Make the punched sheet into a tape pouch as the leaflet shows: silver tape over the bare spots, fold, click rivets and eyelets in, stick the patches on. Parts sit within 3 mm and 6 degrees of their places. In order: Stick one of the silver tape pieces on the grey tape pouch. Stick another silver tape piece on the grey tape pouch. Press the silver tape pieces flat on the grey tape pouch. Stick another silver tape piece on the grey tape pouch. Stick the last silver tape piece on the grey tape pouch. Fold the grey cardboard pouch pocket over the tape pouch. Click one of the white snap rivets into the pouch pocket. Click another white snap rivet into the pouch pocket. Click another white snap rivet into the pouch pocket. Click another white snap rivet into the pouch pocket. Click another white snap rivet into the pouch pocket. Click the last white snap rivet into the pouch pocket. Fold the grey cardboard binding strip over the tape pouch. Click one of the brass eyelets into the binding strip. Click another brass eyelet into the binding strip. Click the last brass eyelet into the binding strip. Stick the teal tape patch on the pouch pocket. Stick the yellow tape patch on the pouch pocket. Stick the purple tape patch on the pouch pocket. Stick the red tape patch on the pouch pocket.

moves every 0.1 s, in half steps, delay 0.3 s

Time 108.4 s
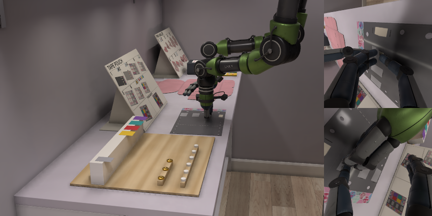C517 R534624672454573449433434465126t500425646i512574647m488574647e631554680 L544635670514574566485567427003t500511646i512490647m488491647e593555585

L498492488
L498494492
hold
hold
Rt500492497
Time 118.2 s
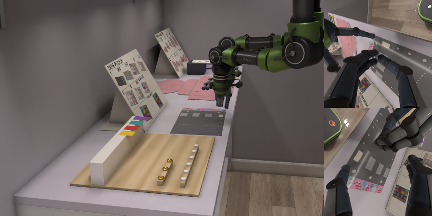C517 R554620676453572448434433466126t500425645i512574647m488574647e651555677 L556620663510571570490570430000t500508645i512491647m488492646e605555570

L500534498498500500500
L498532486496500502500
L497528482496500502500
L498522484494500502500
L498514490
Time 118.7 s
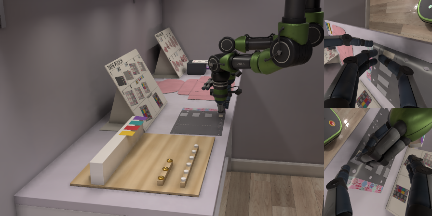C517 R554620676453572448434433466126t500425645i512574647m488574647e651555677 L559630672514572568486569429001t500509645i512491647m488492646e600555577

hold
Lt500499500
hold
hold
hold
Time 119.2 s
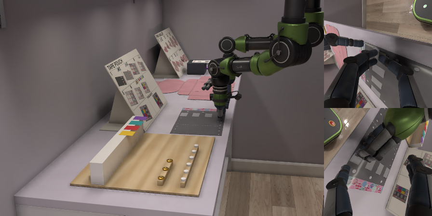C517 R554620676453572448434433466126t500425645i512574647m488574647e651555677 L558635669513574565485567427001t500509645i512491647m488492646e600555577

hold
hold
L502500498
hold
L502500496t500501500
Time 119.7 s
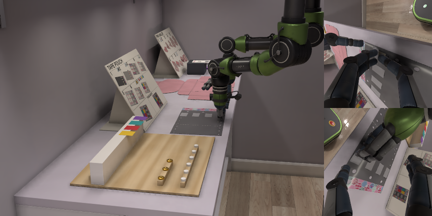C517 R554620676453572448434433466126t500425645i512574647m488574647e651555677 L558635669513574565485567427000t500508645i512491647m488492646e600555577

hold
L500500498
hold
hold
hold
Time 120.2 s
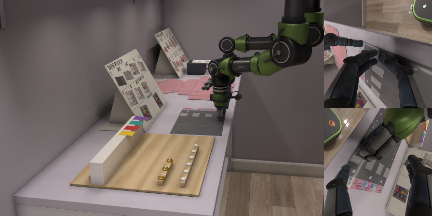C517 R554620676453572448434433466126t500425645i512574647m488574647e651555677 L558635669513574565485567427001t500509645i512491647m488492646e600555577

R494510504
R490520506
R490526506 Lt500499500
R496524502 L502498500
L502490504502500500500
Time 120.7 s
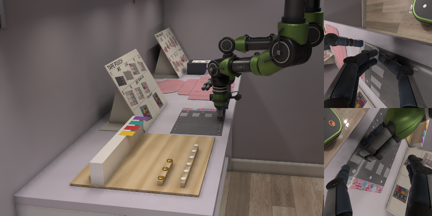C517 R554620677453572448434433466126t500425645i512574647m488574647e651555677 L558635669513574565485567427001t500509645i512491647m488492646e600555577

R500506500 L504482508504500500500
L506476514506500498500
L505472518506500498500
L505470520
R500500498 L503468520
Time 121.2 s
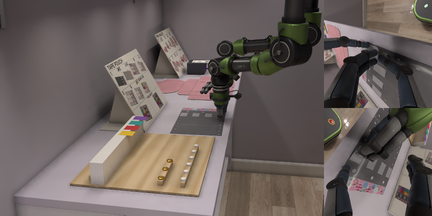C517 R553624678454572448434433466126t500425646i512574647m488574647e648555677 L558633670513574566485568428000t500508645i512491647m488492646e600555577

R498494496 L502478516500502500500
R494488492 L500490514500504500500t500501499
R494476492 L500502508
R498468494 L500510500
R510474498 L500514490
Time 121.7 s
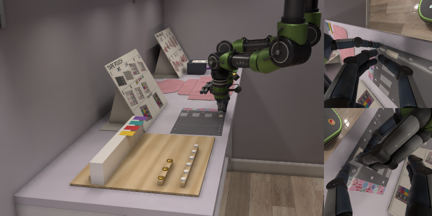C517 R552624677454572449434433466126t500425645i512574647m488574647e648555677 L558627674514572568486569429000t500508645i512491647m488492646e599555578

R522488501 L499516480t500500501
R522498501 L497520476
L497524476498500502500
L497526478494500502500
L497522484494500502500
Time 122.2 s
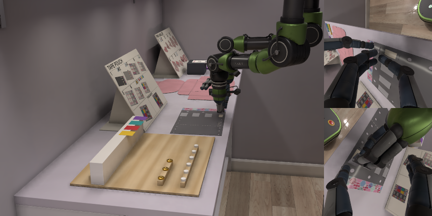C517 R553619677453572448434433466126t500425645i512574647m488574647e650555677 L558630673515572568485569430001t500509644i512491647m488492646e599555579

L498514490
Lt500499500
hold
hold
hold
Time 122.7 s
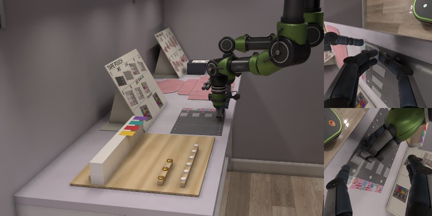C517 R554620677453572448434433466126t500425645i512574647m488574647e651555677 L557635669515574566484567428001t500509645i512491647m488492646e599555578

hold
hold
hold
hold
R500498498
